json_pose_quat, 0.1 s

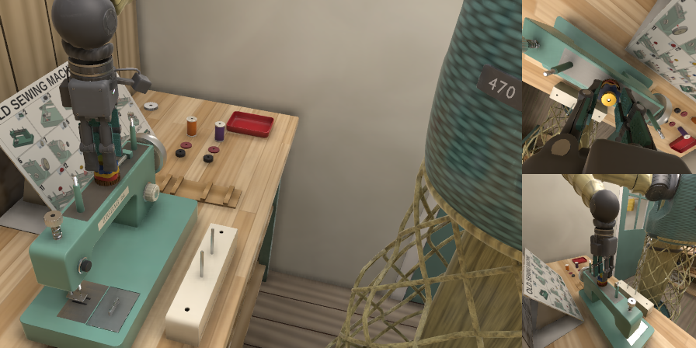R 543 -426 247, 0 0 -100, -39 -92 0, 35. Base. Camera 634 266 694, -41 -70 -58, -89 45 9
{"arm": {"position": [0.543, -0.426, 0.247], "rotation": [0.000, -0.980, 0.201, 0.000], "gripper": 0.035}, "base": [0.000, 0.000, 0.000]}

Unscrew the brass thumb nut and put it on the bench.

{"arm": {"position": [0.543, -0.426, 0.246], "rotation": [0.000, -0.915, 0.404, 0.001]}}
